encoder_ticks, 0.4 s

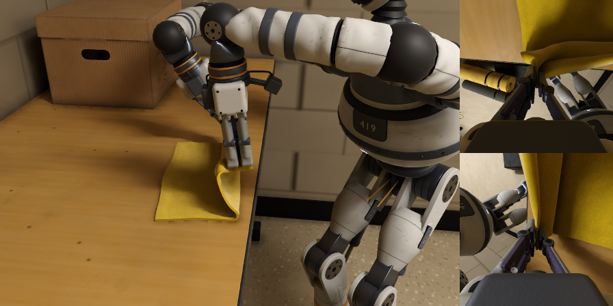R joints 130 64 82 109 -50 -95 -4, 316 -221 75, -41 35 -84, 64 -54 -54, 4. L joints 137 1 81 63 -64 -99 22, 451 -8 117, -10 8 -99, -64 -77 0, 4. Torso joints 356. Camera 901 547 494, -54 -70 -46, -79 61 0
3522,2777,2980,3283,1479,969,2006,4,3608,2055,2971,2766,1317,917,2297,4,356

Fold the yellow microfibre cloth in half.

3545,2782,2981,3348,1452,990,2058,0,3613,2103,2965,2863,1326,940,2340,2,356
